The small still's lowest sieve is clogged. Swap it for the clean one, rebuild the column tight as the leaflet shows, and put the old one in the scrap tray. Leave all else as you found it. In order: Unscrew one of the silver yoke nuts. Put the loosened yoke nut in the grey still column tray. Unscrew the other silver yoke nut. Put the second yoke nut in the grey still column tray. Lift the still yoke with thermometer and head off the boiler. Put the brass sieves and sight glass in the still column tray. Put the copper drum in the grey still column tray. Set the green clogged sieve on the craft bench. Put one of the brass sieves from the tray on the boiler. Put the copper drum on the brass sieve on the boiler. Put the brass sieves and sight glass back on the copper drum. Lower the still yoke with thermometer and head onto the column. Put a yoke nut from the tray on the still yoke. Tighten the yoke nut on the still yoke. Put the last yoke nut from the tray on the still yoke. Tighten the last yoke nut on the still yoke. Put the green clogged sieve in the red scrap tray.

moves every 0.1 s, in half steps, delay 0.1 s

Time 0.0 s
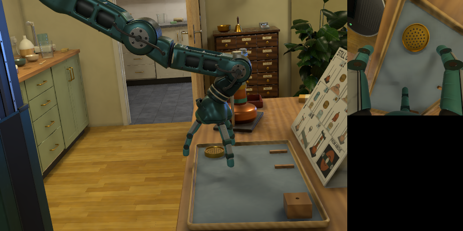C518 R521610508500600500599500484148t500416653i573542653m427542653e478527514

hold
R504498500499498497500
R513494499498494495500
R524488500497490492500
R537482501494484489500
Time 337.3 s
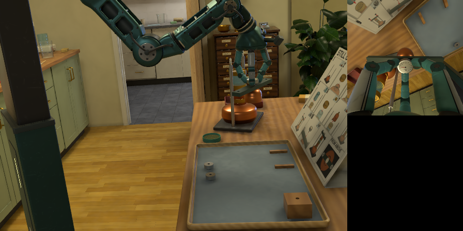C518 R555567551501600500406501467029t500477652i521512652m482510652e479540549

R500438500i473482483
R499436497i473482483
R499436497i473482483
R501438498i473482483
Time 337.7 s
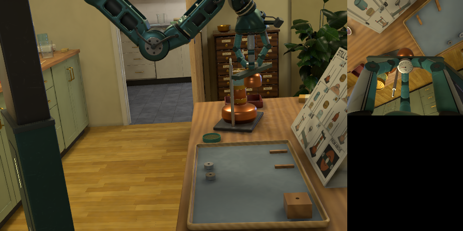C518 R555553551501600500406500467029t500477652i521512652m482510652e485536548

R500440500i473482483
R499440502i473482483
R499442506i473482483
R500448511i473482483
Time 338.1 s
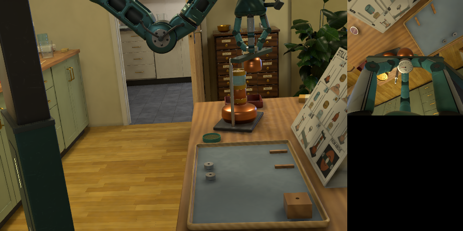C518 R555542551500600500406500467029t500477652i521512652m482510652e490531548

R498456519500498500500i473482483
R497464527500496500500i473482483
R495472535500492500500i473482483
R493478541500490500500i473482483
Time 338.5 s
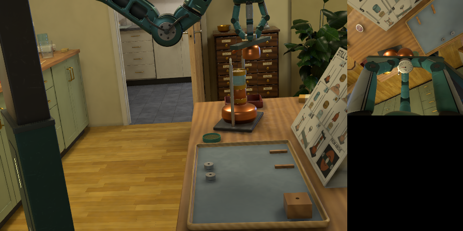C518 R555536556501600500407501464029t500477652i521512652m482510652e494527551

R490486546500488500500i473482483m526484483
R490492552502488501500i473482483
R492496556502488501500i473482483
R495496559500488500500i473482483
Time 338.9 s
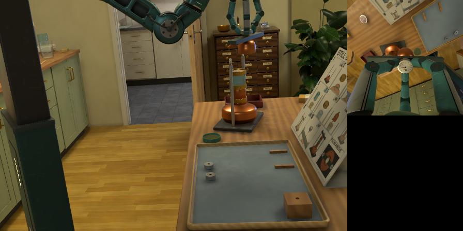C518 R553534568500600500410500456029t500477652i521512652m482510652e494526556

R493496560500488500500i473482483
R491494559500488500500t500524488i474481483
R490496557500488500500i474481483
R490496557500488500500i474481483
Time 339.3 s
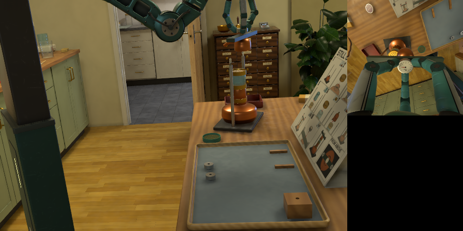C518 R552534579500600500414500449029t500477652i521512652m482510652e494526563

R489498559500488500500i474481483
R491498559500488500500i474481483
R491504549500490500500i474481483
R494510537503492499500i474481483
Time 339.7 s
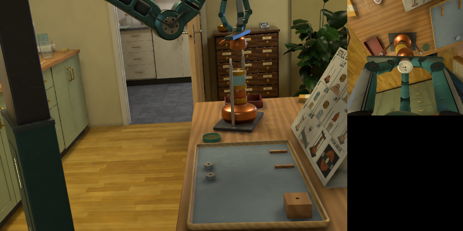C518 R550534591500600500419500442029t500477652i521512652m482510652e493525569

R496518518i474481483
R499522506500498500500i474481483
R500518500i474481483
R500512500i474481483
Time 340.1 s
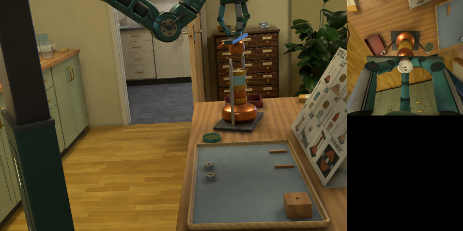C518 R550539594500600500420500440029t500477652i521512652m482510652e491527570

R498504499i474481483
Ri474481483
Ri474481483
Ri474481482
Ri474481482
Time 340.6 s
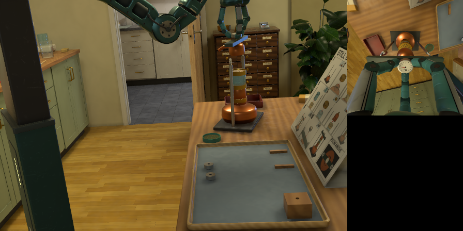C518 R550540593500600500420500440029t500477652i521512652m482510652e490528570

Ri474481482
Ri474481483
Ri474481483
Ri474481483
Ri474481482
Ri474480482
R498496499i474480483
Ri474480483
Ri474480482m526484483
Rt501524487i474480482m526484483
Ri474480482m526484483
Ri474480482m526484483
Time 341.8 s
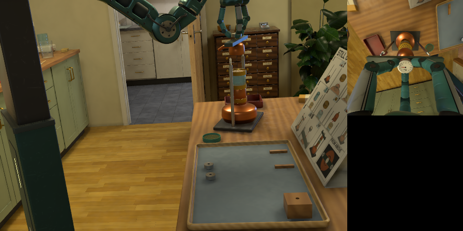C518 R550540593500600500420500440029t500477652i521512652m482510652e490528570

R498500499i474480483
R498504499i474480483
R497508501500498500500i474480483
R499512502i474480483m526485484
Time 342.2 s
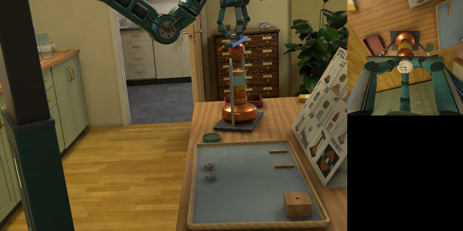C518 R550541593500600500420500440029t500477652i521512652m482510652e490529569

R499514502500498500500i474480483
R497516501500498500500i474480483
R497516501i474480483
R498514499i474480483
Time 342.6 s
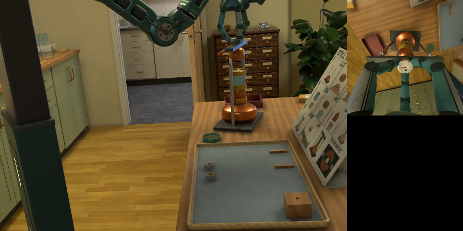C518 R549545594500600500421500439029t500477652i521512652m482510652e488531569

R500510500i474480483
R499508497i474480483
R500508500i474480483
R500504500i474480483
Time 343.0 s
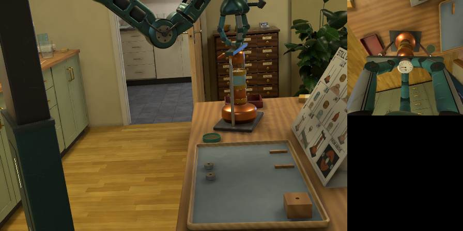C518 R550547594500600500421500439029t500477652i521512652m482510652e487532569

Ri474480483
Ri474480483
Ri474480483m525485484
Ri474480483m525485484
Ri474480483m525485484
Ri474480483m525485484
Ri474480482m525485484
Ri474480482m525485484
R498498499t501523488i474480482m525485484
R498500499t501523488i474480482m525485484
Rt501524488i474480482m525485484
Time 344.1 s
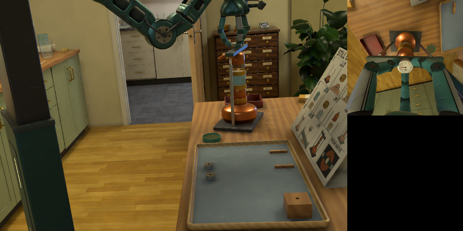C518 R549548594500600500421500439029t500477652i521512652m482510652e487532568

R500500500t501524487i474480482m525485484
R500502500i474480482m525485484
R498502499t501523488i474480482m525485484
R498502499t501523488i474480482m525485484
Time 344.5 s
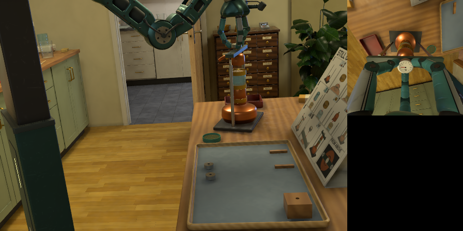C518 R550549594500600500421500439029t500477652i521512652m482510652e486532568

Rt501523488i474480482m525485484
R498502499t501524488i474480482
R498502499i474480482
R498502499t501523488i474479482
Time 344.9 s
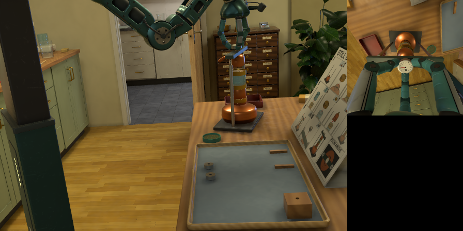C518 R549550594500600500421500439029t500477652i521512652m482510652e486533568

R500500500t501523488i474479482
R500500500t501523488i474479482
Ri474479482
R498498499i474479482
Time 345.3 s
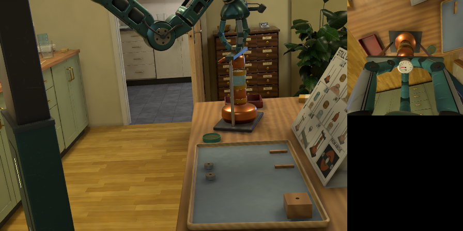C518 R550551594500600500421500439029t500477652i521512652m482510652e486533568

Ri474479482
Ri474479482
Ri474479482
Ri474479482
Ri474479482
Rt501524488i474479482
R500498500t501524488i474479482
R500500500t501523488i474479482
R498502499t501523488i474479482
R498504499t501523488i474479482
R497504501t501524488i474479482
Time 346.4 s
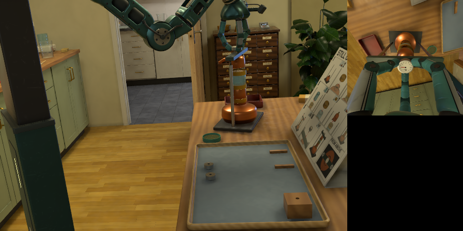C518 R550551594500600500421500439029t500477652i521512652m482510652e485534568

R497502501t501524488i474479482m525485485
R498502499t501523488i474479482m525485485
R500502500t501523488i474479482m525485485
R500502500t501523488i474479482
